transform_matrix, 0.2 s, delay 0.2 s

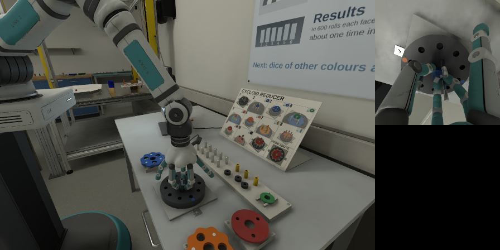R 564 -236 45, 1 -1 -100, -30 -96 0, 24, tips 0 -20 147, 100 -32 140, 12 16 147, -12 16 147, -90 -29 145. Base. Camera 464 -688 436, 24 90 -37, 96 -27 -3
matrix: 0.955 -0.296 0.005 0.564 -0.296 -0.955 -0.005 -0.236 0.007 0.003 -1.000 0.045; gripper: 0.024; thumb: 0.000 -0.020 0.147; index: 0.100 -0.032 0.140; middle: 0.012 0.016 0.147; ring: -0.012 0.016 0.147; little: -0.090 -0.029 0.145
base: 0.000 0.000 0.000

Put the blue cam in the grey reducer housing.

matrix: 0.955 -0.296 0.006 0.563 -0.296 -0.955 -0.005 -0.237 0.007 0.003 -1.000 0.058; gripper: 0.033; thumb: 0.000 -0.027 0.146; index: 0.104 -0.033 0.137; middle: 0.016 0.022 0.146; ring: -0.017 0.022 0.147; little: -0.097 -0.031 0.141
